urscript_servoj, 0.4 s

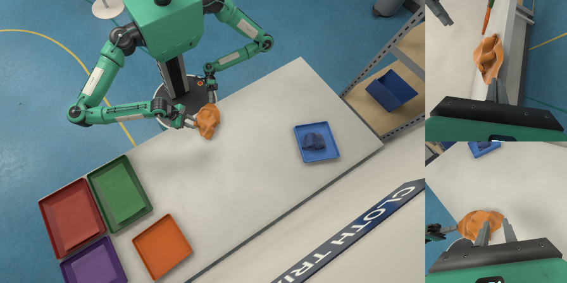R joints 66 59 -69 125 73 -55 15, 540 -147 957, 38 55 -74, 78 -62 -6, 30. L joints 40 41 -107 129 -51 -70 12, 391 44 787, 85 -47 -24, -27 0 -96, 2. Torso joints 597. Base. Camera 1022 -309 2015, -31 17 -94, 52 85 -1
servoj([1.1465, 1.0244, -1.2033, 2.1860, 1.2783, -0.9676, 0.2610]) # right
rq_move(186) # right
servoj([0.6928, 0.7237, -1.8733, 2.2597, -0.8876, -1.2166, 0.2140]) # left
rq_move(251) # left
set_torso([0.597])
set_base([0.000, 0.000, 0.0000])

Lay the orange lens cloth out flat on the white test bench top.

servoj([1.1449, 1.0260, -1.2026, 2.1882, 1.2732, -0.9634, 0.2616]) # right
servoj([0.7022, 0.7253, -1.8658, 2.2687, -0.8565, -1.2122, 0.2079]) # left
rq_move(255) # left
